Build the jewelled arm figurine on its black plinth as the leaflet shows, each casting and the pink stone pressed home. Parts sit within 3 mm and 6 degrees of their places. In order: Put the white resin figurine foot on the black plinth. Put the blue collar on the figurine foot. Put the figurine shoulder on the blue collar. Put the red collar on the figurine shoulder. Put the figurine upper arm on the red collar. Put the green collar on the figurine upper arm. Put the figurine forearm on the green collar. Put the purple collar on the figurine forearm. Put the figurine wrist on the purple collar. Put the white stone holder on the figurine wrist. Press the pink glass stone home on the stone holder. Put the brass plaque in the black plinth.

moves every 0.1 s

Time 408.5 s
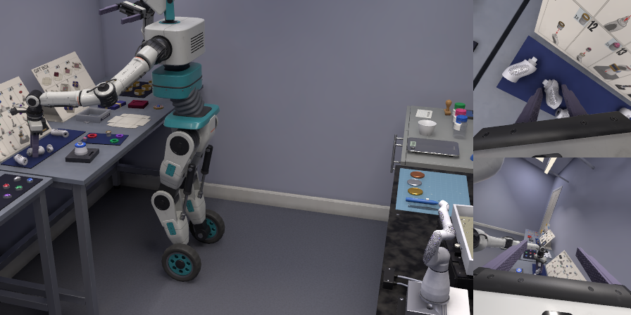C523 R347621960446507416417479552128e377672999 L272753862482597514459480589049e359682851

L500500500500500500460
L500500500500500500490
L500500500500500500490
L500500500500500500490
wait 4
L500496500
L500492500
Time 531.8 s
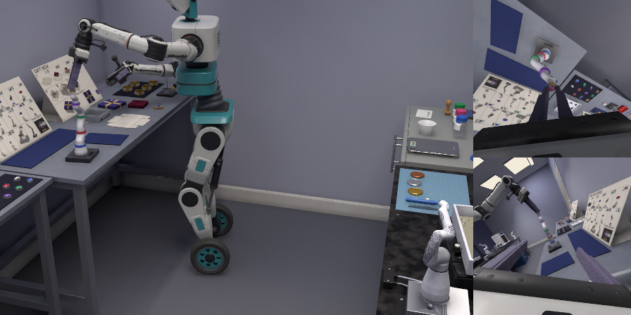C523 R334707972480507402420556520128e414713999 L322677855468594486539500408018e414633846

L500502500500500499500
L500505500
L501506500
L501507500
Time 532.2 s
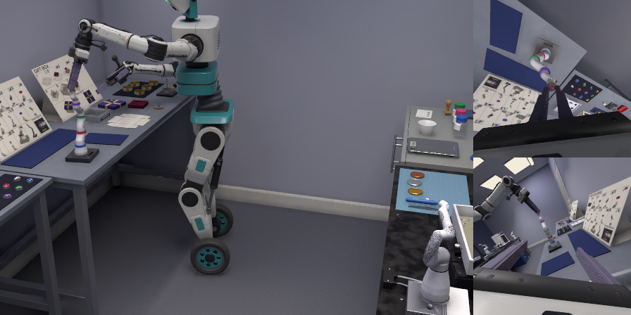C523 R334707972480507402420556520128e414713999 L322677855468594486539500408018e414634846

L501507500
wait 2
L501504500
L500502500
L500499500
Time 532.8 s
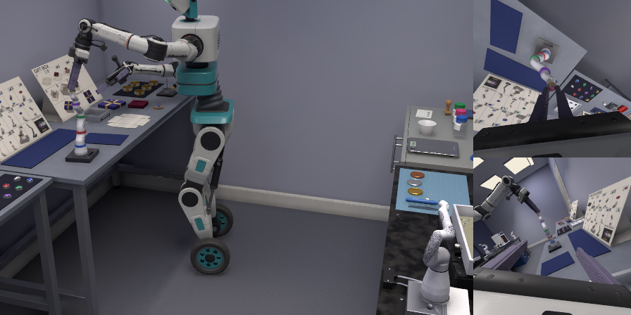C523 R334707972480507402420556520128e414713999 L322677855468594486539500408018e414634846

L501497500
hold
L500496500
hold
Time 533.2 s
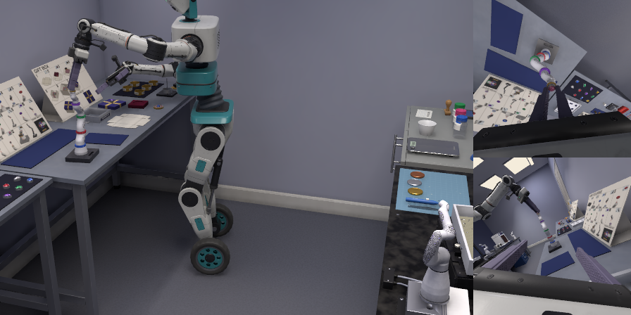C523 R334707972480507402420556520128e414713999 L322677855469594487539500408018e413633846

hold
L501498500500500501511
L501500500
Le502496500
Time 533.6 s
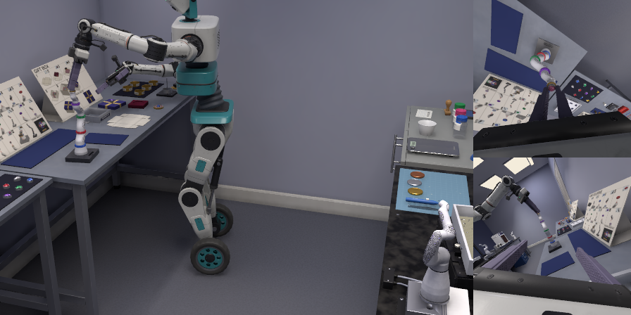C523 R334707972480507402420556520128e414713999 L322677855468594487539500408018e414634846

hold
hold
hold
hold
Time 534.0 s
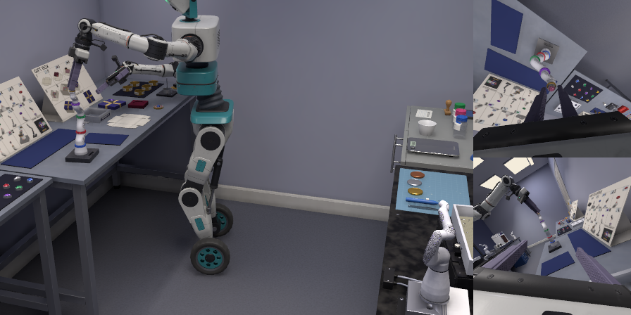C523 R334707972480507402420556520128e414713999 L322677855468594487539500408029e414633846

hold
R505501502 L500498501500500500535
R511503504 L501494501
R519505508 L504490502
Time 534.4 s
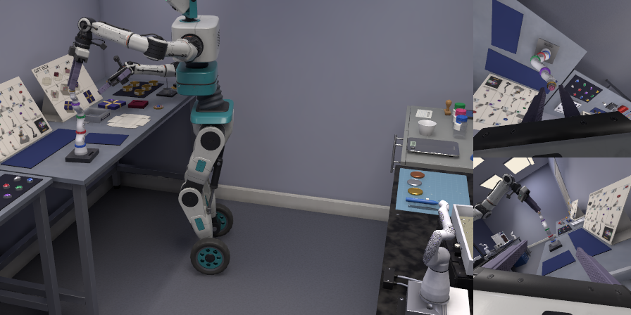C523 R337708973480507402420556520128e416713999 L322675855468594487539500408046e414632846

R527507511 L507489503500500501500
R535509514 L513494505501500504500
R540511516 L519502505502500506500
R542511516 L526512502503498507500
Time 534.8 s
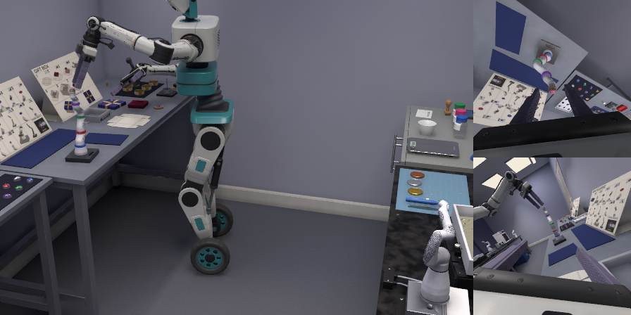C523 R353713980480507402420556521128e430713999 L329674857462592488539504408064e420636843

R541511516 L529519499504495509500
R541511516 L530522492505492508500
R541511515e543492510 L529521484506489507500
R537510514 L526519476506486505500
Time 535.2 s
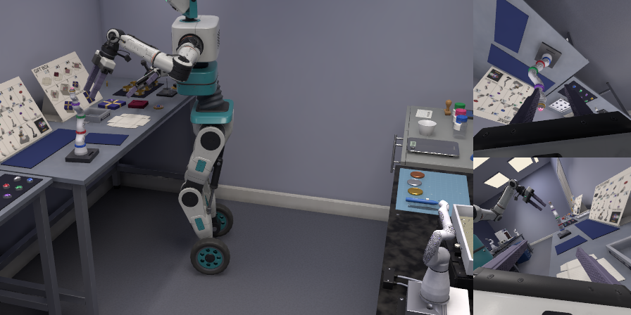C523 R371717987480507402420556521128e449710999 L342683852452587489551517415064e438652839

R531509512 L523517470506485503500
R522506509 L520515466506484502500e525523503
R514504505 L518514464505484501500e519521504
R506502502 L517512461504484500500
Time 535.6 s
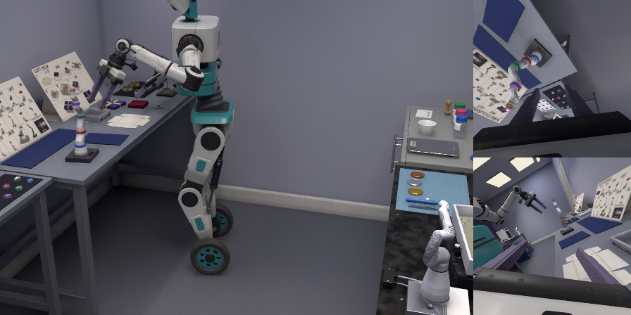C523 R379720990480507402420556520128e460706999 L351690837453587485568525431064e450662841

L516511460504484500500
L515510462504486500500
L513508466503488499500
L510506475501491499500
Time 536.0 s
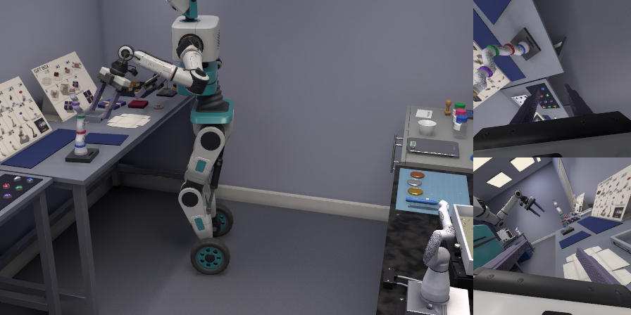C523 R379720990480507402420556520128e460706999 L357694822457588480581528448064e454665842

R500500500 L506503485500495500500e501504501
L503502493500498500500e499504501
hold
L500500500
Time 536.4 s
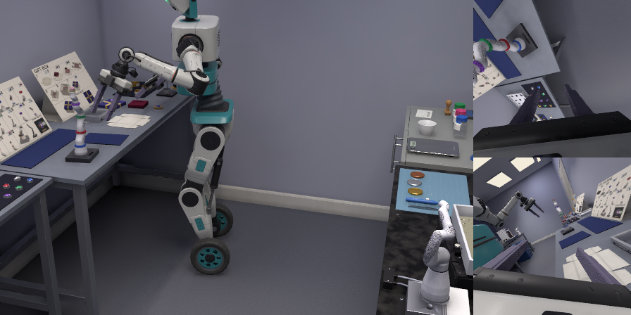C523 R379720990480507402420556520128e460706999 L358695819457588479582528451064e455667842

hold
hold
hold
B498500496
B491500486
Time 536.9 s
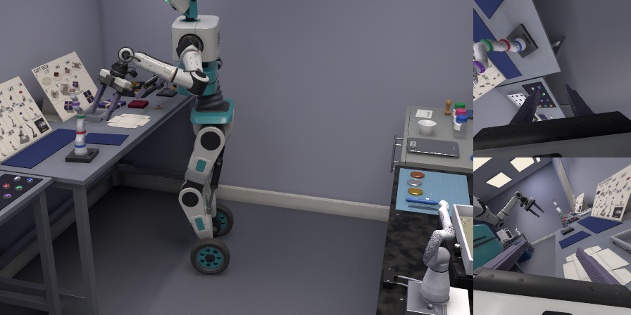C523 R380720991480507402420556521128e460706999 L357695820457588480582528450064e455667842

B481500472
R502500501 L500499500 B470501458
L500499501 B462502447
B456503438
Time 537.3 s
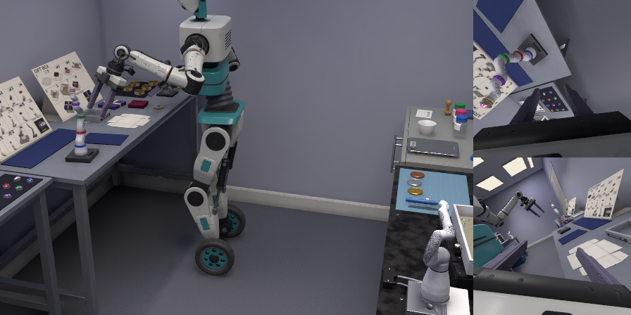C523 R397720999467507406423556531128e485706999 L350695834455588486574528439064e450666842

L500500500 B452503431
B450503428
B450503428
R500499500 L500500500 B453503431
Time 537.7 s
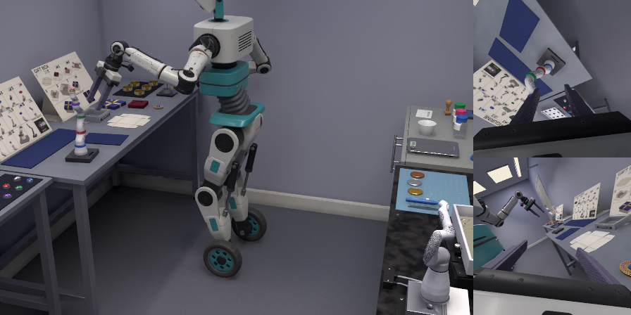C523 R425720999447507416432556547128e530706999 L344694857453588496559528424064e443666844

B458503438
B464502447
B471501459
B481501472
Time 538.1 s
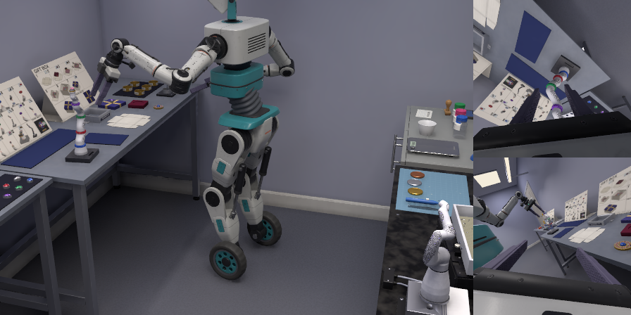C523 R445720999435507425440556557128e561706999 L342694873453588503547528416064e437666846

L500500499 B491501486
R498501499 L499501498 B499500494
B504499493
B507499484
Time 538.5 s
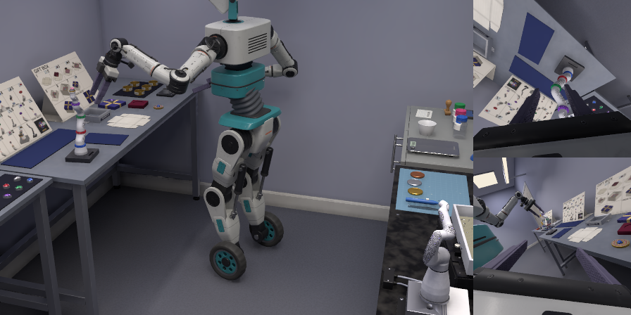C523 R446720999432507427442556559128e566706999 L339695877453588504545528415064e435666847

L500500501 B509500475
B511500467
L499500501 B513500460
R500500501 B516499454
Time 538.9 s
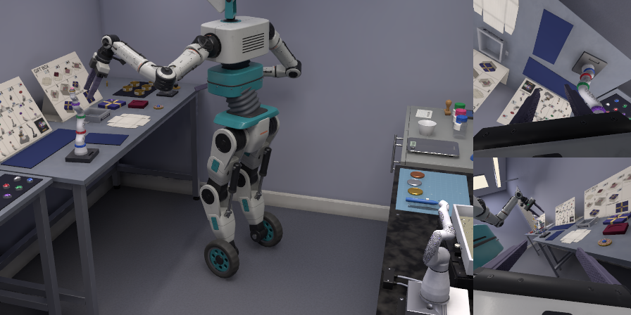C523 R448720999425507434448556565128e571706999 L327694899453588509535528411064e420666857

L500500502 B519499448
B521499441
B522499436
B524498431
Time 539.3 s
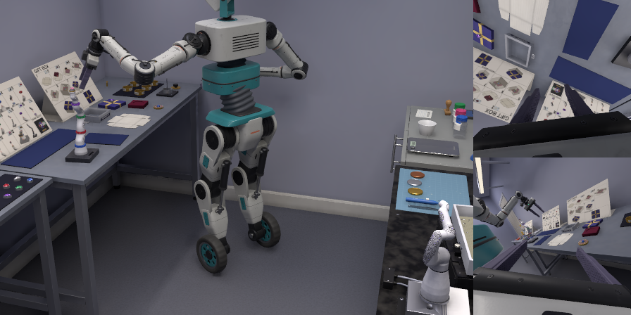C523 R452720999414507449461556573128e578706999 L311695939456588518518528406064e396666879

B526498427
L500500501 B527498424
L500500501 B528498421
R501500500 B529498419
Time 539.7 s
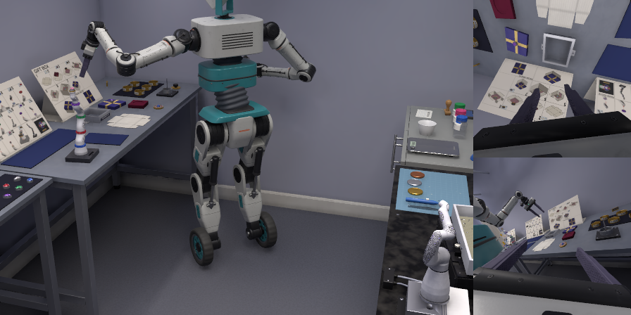C523 R462720999405507471480556580128e586706999 L301695993461588528496528404064e370666914

B529498418
B529498418
B529498418
B529498419
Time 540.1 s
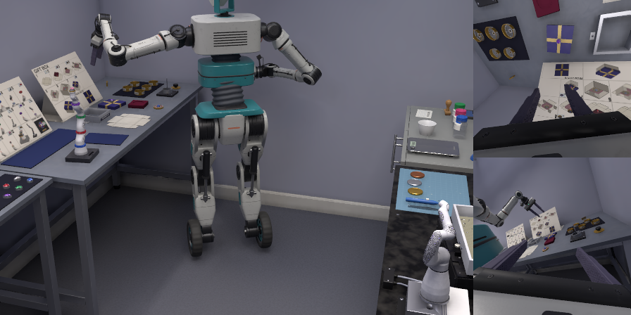C523 R477720999400507496500556583128e592706999 L306695999470588536472528408064e353666957

B528498421
B527498424
B526498427
B524498431
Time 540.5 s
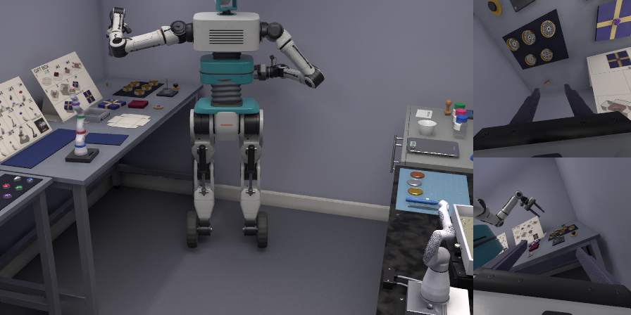C523 R494720999402507519519556581128e593706999 L322695999479588542451528417064e346666999

B522498436
B521499442
B519499448
R499500500 L499500500 B516500454
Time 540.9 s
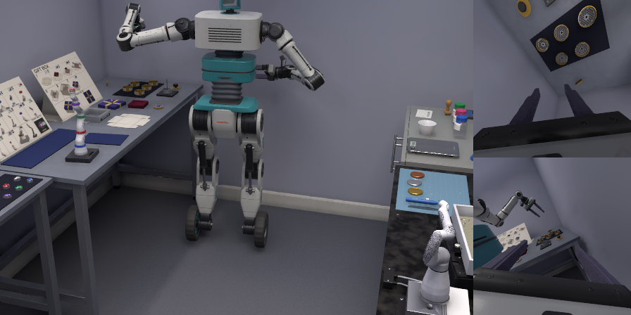C523 R508720999407507535533556576128e592706993 L342695999486588545438528427064e349666999

B514500461
L499499498 B511500468
B509499475
B506500483
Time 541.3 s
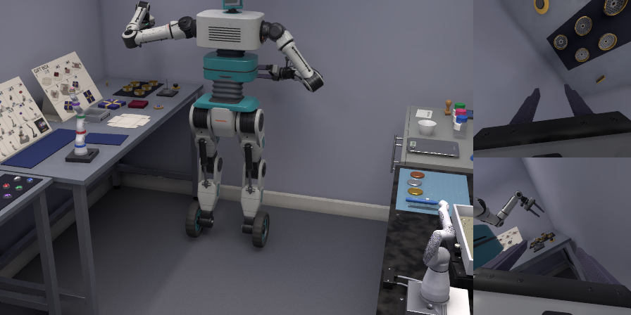C523 R516720999410507544540556573128e591706987 L355694999490588546431528433064e353666999

R499500500 L499500499 B503500491
hold
hold
hold
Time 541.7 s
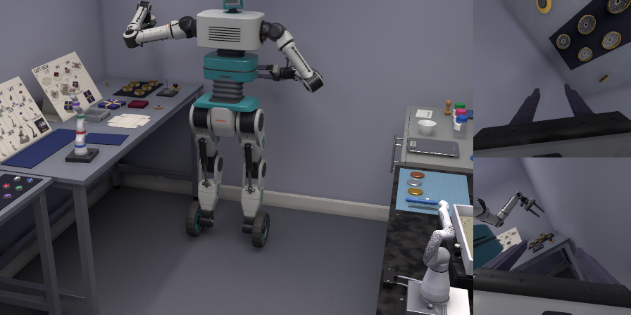C523 R516720999411507544540556572128e590706986 L356695999491588547431528433064e354666999

hold
hold
R500504500e500504500 L500504500e500504500
R500511500e500511500 L500511500e500511500
R500518500e500518500 L500518500e500518500
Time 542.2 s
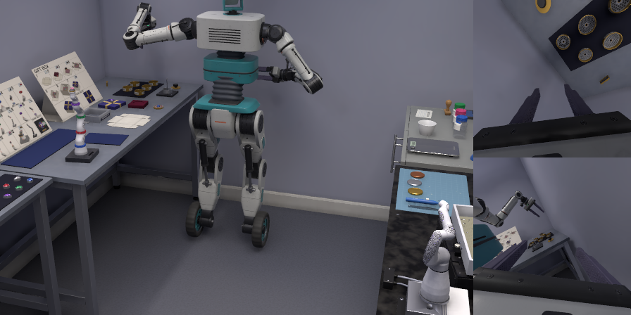C523 R516723999411507544540556572128e590708986 L356698999491588547431528434064e354669999

R500523500e499522500 L500523500e500521499
R500527500e498523500 L500527500e500522498
R500525500e499522500 L500525500e500522499
R500521500e500521500 L500521500e500521500
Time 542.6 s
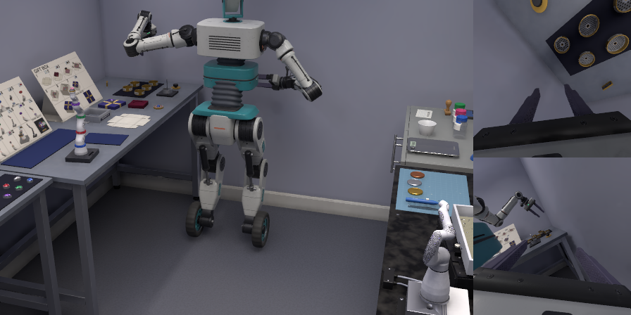C523 R516734999411507544540556572128e589718986 L356709999491588547431528433064e354678999

R500520500e500521500 L500520500e500521500
R500521500e500521500 L500521500e500521500
R500521500e500521500 L500521500e500521500
R500520500e500520500 L500520500e500521500
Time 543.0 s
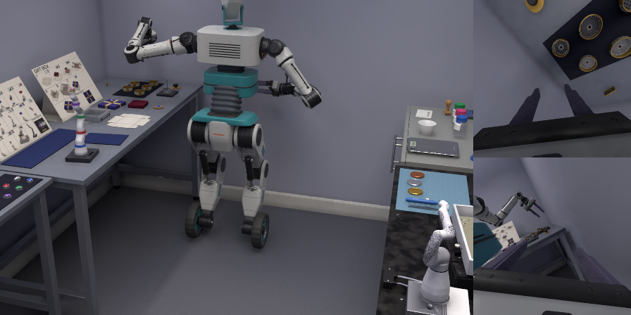C523 R516743999411507544540556572128e589727986 L356718999491588547431528434064e354687999

R500519500e501519500 L500519500e500520500
R500517500e502519500 L500517500e500519501
R500512500e503516500 L500512500e500517503
hold
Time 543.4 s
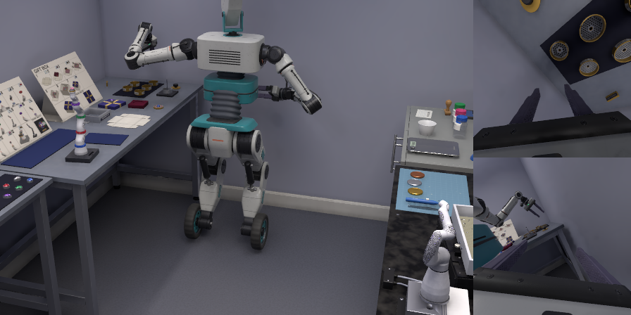C523 R516750999411507544540556572128e590735986 L356725999491588547431528433064e354696999

hold
hold
hold
hold
L496502499499498500500
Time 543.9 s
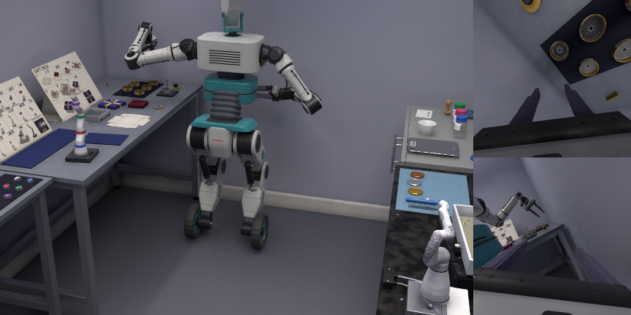C523 R516749999411507544540556572128e590736986 L356724999491588547431528434064e354696999

L490503498498495500500
L483506497497492500500
L476508495495489500500
L469510494494485501500
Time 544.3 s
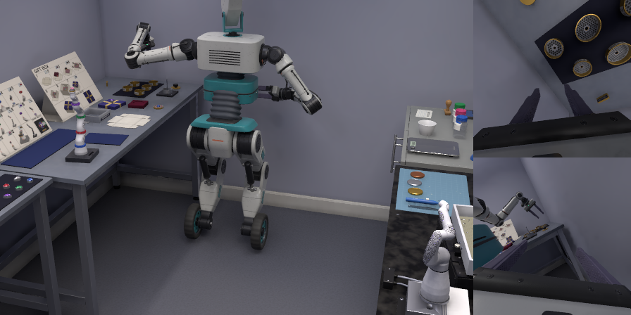C523 R516749999411507544540556572128e590736986 L349727999486590541439525425064e353694999

L465510494494483501500
L464511493493482501500
L463511493494482502500e500492510
L464511493495482503500e501495512
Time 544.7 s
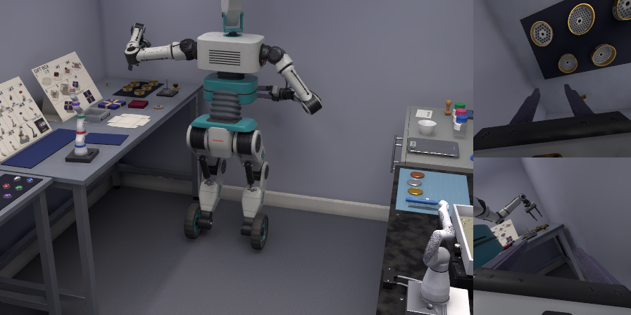C523 R516750999411507544540556572128e590736986 L333731999476593527461516409064e353690999

L464511493495482504500
L464510493495482504500
L463511492495482504500
L463510493496483505500
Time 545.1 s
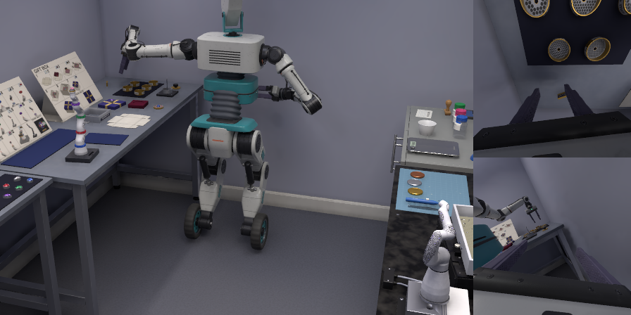C523 R516750999411507544540556572128e590736986 L317736999466593511487507401064e354686999

L465510494497483506500
L469509494497484506500
L473507494497487505500
L481505496499491504500
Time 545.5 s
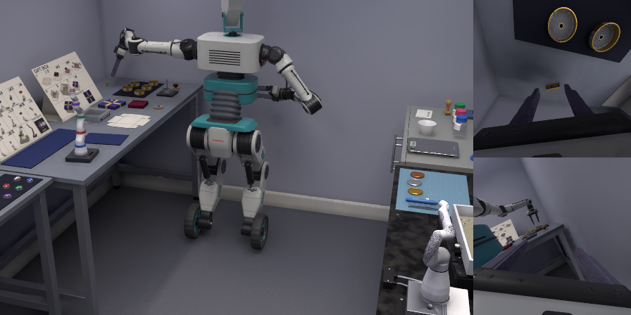C523 R516750999411507544540556572128e590736986 L303740999458591497510501401064e356680999

L488503498500495503500
hold
L499500500500499500500
L500500501
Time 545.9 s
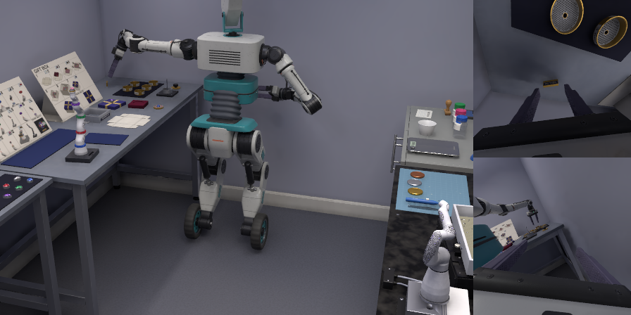C523 R516750999411507544540556572128e590736986 L300741999456590494516501401064e356679999

hold
hold
hold
L498503500
L496508500
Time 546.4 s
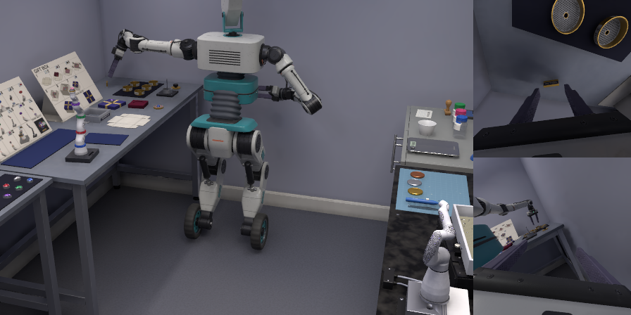C523 R516750999411507544540556572128e590736986 L300741999456590494516501401064e357679999

L494513500500500501500
L493516501
L493517501
L493515501
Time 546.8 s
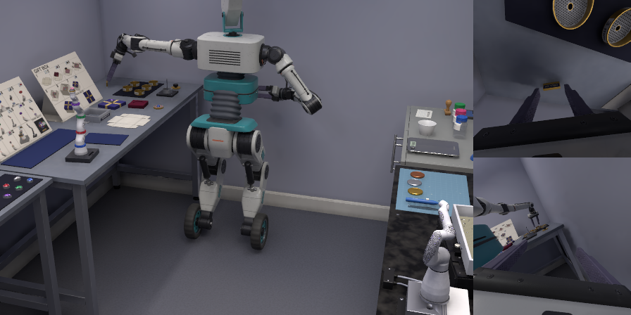C523 R516750999411507544540556572128e590736986 L297748999456589494516501401064e358679999

L494512500
L495509500
L497507500
L498505500
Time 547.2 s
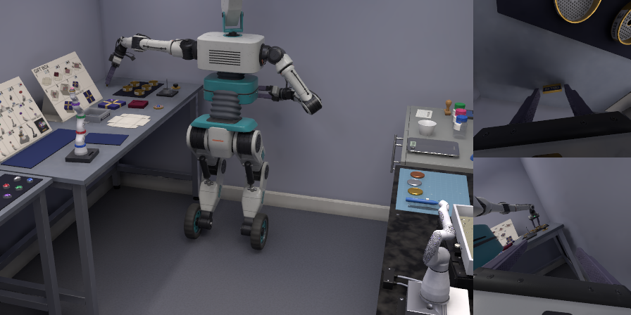C523 R516750999411507544540556572128e590736986 L295752999456589494516502401064e359679999

hold
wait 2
L500500500500500500460
L500500500500500500460
L500500500500500500460
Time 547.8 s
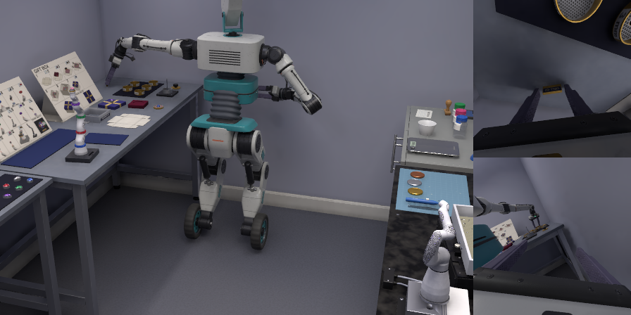C523 R516750999411507544540556572128e590736986 L294753999456589494516502401063e359679999

hold
L500500500500500500460
L500500500500500500490
L500500500500500500490
L500500500500500500490
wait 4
L500496500
L500491500
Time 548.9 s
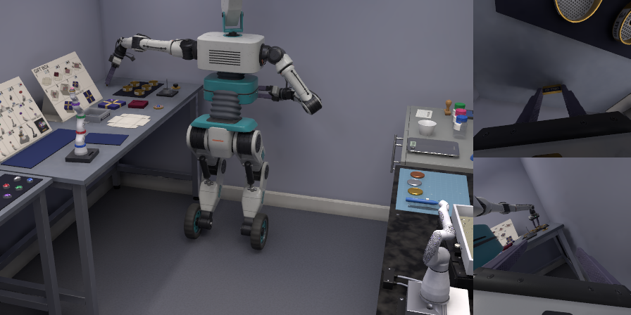C523 R516750999411507544540556572128e590736986 L294752999456589494516502401049e359679999

L504486504502501500500
L509483508503503499500
L516482514505506498500
L523483519508509498500
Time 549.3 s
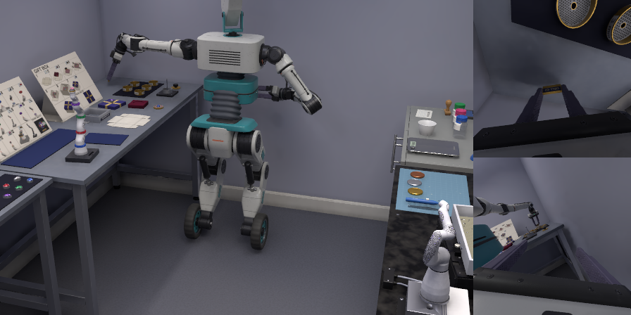C523 R516750999411507544540556572128e590736986 L298746999457590501511506401049e357679999

L531484522510512498500
L536485521510514497500
L540486516510515498500
L543485509509516499500
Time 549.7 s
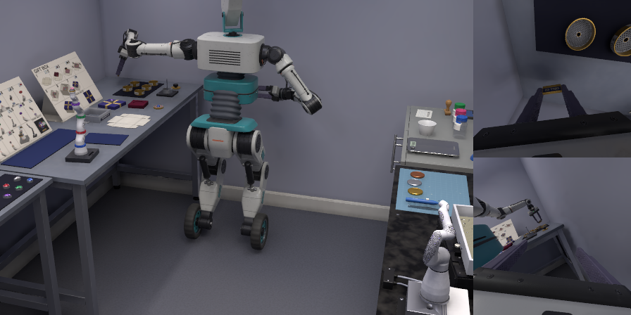C523 R516750999411507544540556572128e590736986 L313739999462589523491521403049e354684999

L545484502508517499500
L545484497506518500500
L545485491505518502500
L544486486504518503500
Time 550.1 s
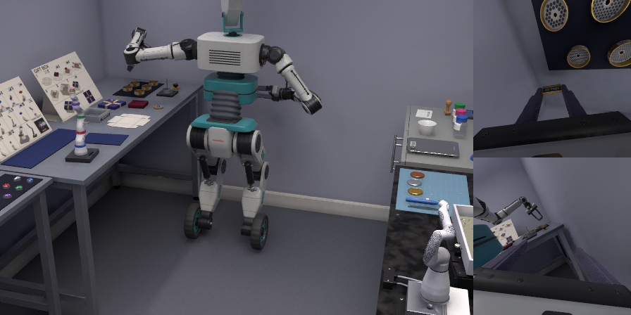C523 R516750999411507544540556572128e590736986 L333731999468585542466531411049e353691999

L542487483502518504500
L540489480501518504500e503513477
L537491479500518505500
L532493478499517505500
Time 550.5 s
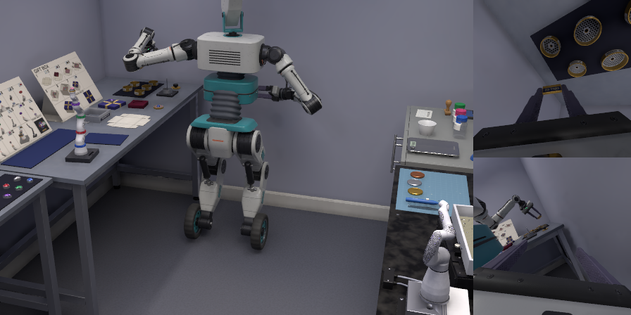C523 R516750999411507544540556572128e590736986 L350726999475581552441530425049e354696999

L525496480498515505500
L518499483498513505500
L512501488498510503500
L506501493498506502500
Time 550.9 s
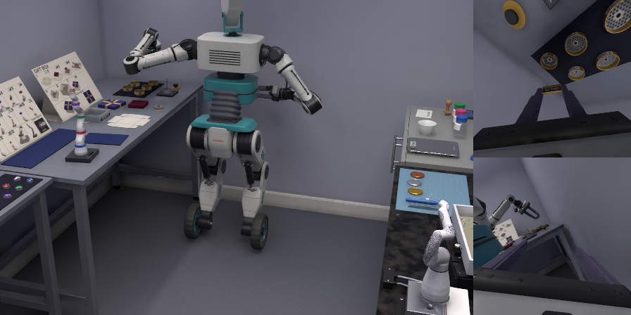C523 R516750999411507544540556572128e590736986 L359725999479581555426523437049e355698999

L503500497499503501500
L501500499
hold
hold
hold
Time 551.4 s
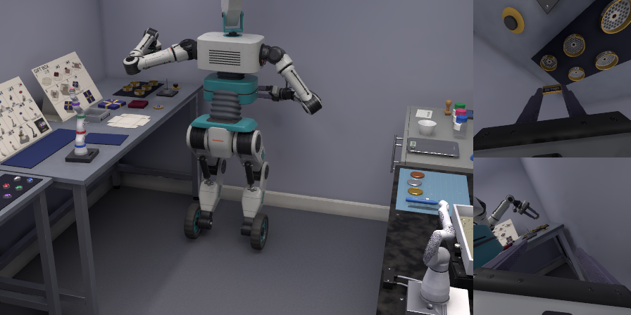C523 R516750999411507544540556572128e590736986 L360725999480581555424522439049e355698999

hold
B497500505
B491500513
B485500523
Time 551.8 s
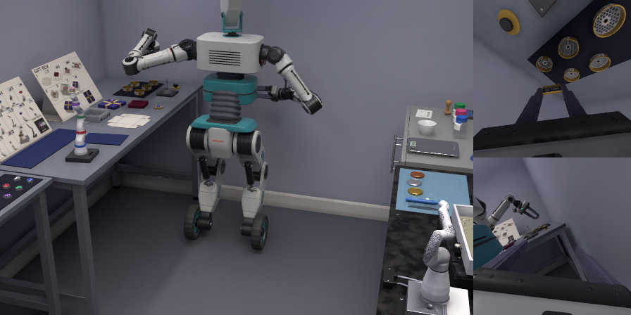C523 R513750999409507542538556573128e590736987 L356725999478581554426522437049e354698999

L499499498 B479499532
B473499540
B468499548
R499500500 L499500499 B464498555
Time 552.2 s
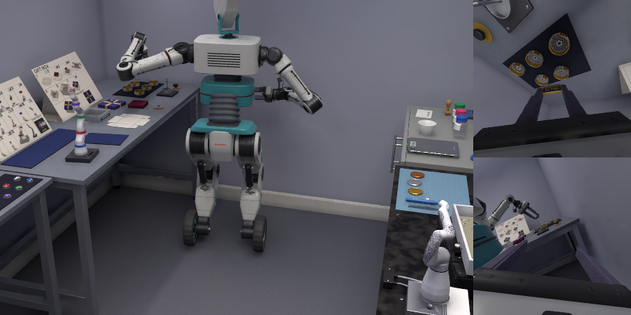C523 R501750999405507530528556578128e591736989 L339725999471581551434522428049e352698999

L499500499 B460498562
B456497567
B452497572
B450496576
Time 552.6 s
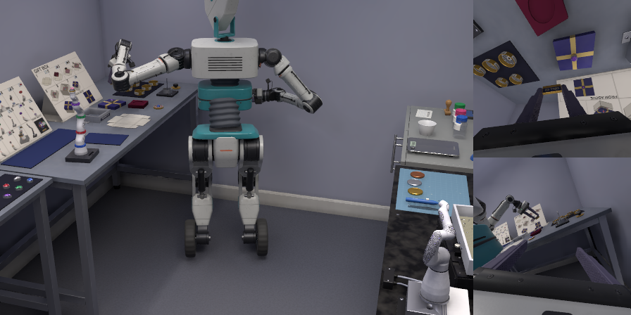C523 R484750999401507509511556582128e591736992 L321725999462581544451522416049e354698959

L500499499500499500500 B449496578
Le500504501 B448496580
B447496580
B447496580
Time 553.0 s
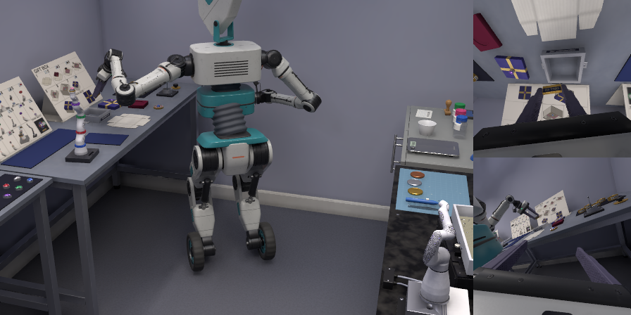C523 R470750999401507485491556582128e591736997 L314725987452581533474523406049e369699907

B449497578
B451497576
B453497572
B456497566
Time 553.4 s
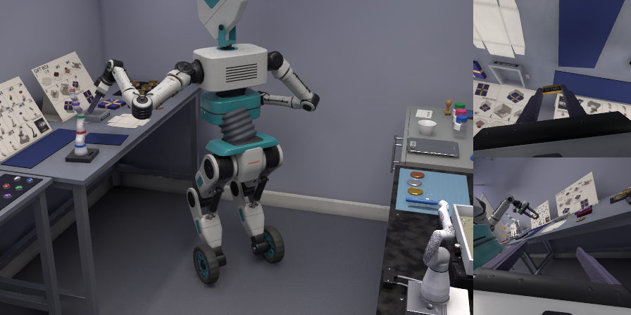C523 R462750999407507463473556578128e589736999 L322725929446581521496523403049e394699862

B460497560
L500500501 B465498554
B470499547
L500500501 B475499539
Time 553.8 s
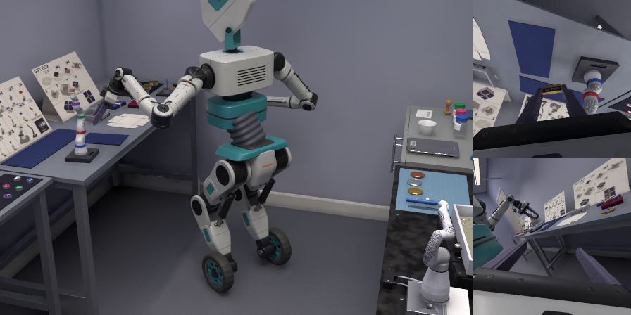C523 R460750996414507449461556573128e588736999 L335725890443581512511523403049e419699833

L500500502 B480499531
R501500501 B486500522
L499500501 B492500512
L499501501
